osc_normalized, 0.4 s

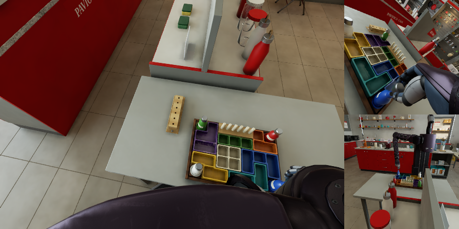R 111 -403 149, 0 0 -100, 100 1 0, 18, tips 12 23 104, 20 54 106, 5 53 105, -8 34 48, -18 34 44. Base. Camera 111 -13 700, 48 -7 -87, -15 -99 0

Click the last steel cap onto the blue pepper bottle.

[-0.018, -0.008, -0.042, 0.004, 0.004, -0.003, 0.92, 0.000, 0.000, 0.000, 0.000, 0.000, 0.000, 0.000, 0.000, 0.000, 0.000, 0.000, 0.000, 0.000, 0.000, 0.000, 0.000, 0.000, 0.000]
